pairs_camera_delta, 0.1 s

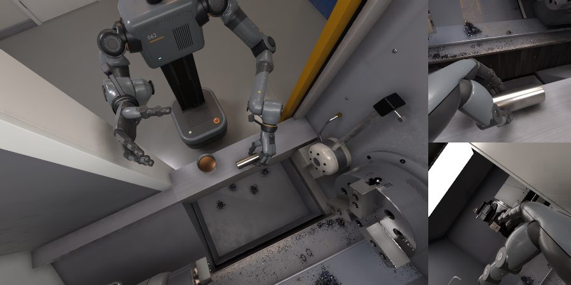R -131 -24 429, 92 20 -34, -34 85 -40, 96, tips 17 -13 122, 29 106 124, 6 107 125, -18 107 121. L 174 66 850, -42 55 72, -40 -82 40, 35, tips 17 -20 124, 26 -71 125, 6 -72 125, -13 -40 67. Camera 865, -9 -33 -94

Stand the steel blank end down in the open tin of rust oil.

R: position x=+0 y=+0 z=+0 | L: position x=+0 y=+0 z=+0 grip=-18 thumb thumb_x=+1 thumb_y=-20 thumb_z=-6 index index_x=-1 index_y=+12 index_z=-3 middle middle_x=+0 middle_y=+12 middle_z=-3 ring ring_x=+0 ring_y=+0 ring_z=-3
